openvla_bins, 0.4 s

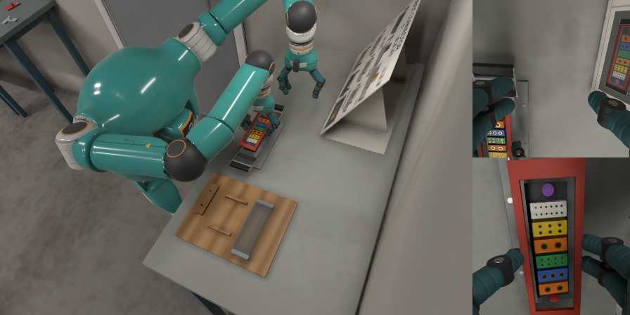R 66 -89 975, 4 58 81, -89 -36 30, 50, tips 0 -33 145, 12 34 146, -12 34 146. L 193 -198 959, 16 59 79, 88 28 -39, 70, tips 0 44 146, 12 -43 147, -12 -43 147. Base. Camera 793, -15 -60 -79

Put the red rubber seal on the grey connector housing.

132 133 136 128 128 128 72 128 128 128 128 128 128 128 128 128 128 128 128 128 128 128 142 128 128 128 128 128 128 128 128 128 128 128 128
